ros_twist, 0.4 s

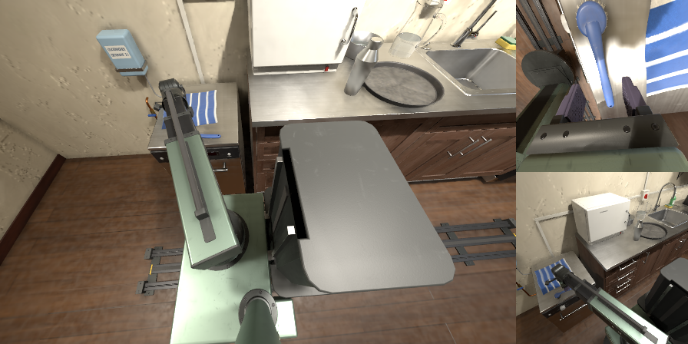R 243 -530 814, 0 0 -100, 1 -100 0, 60. Base. Camera -49 102 1393, -3 -52 -85, -100 7 0

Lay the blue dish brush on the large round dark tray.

twist: {linear: {x: 0.000, y: 0.000, z: -0.044}, angular: {x: 0.00, y: 0.00, z: 0.00}}
gripper: {position: 0.060}
cmd_vel: {linear: {x: 0.000, y: 0.000}, angular: {z: 0.000}}
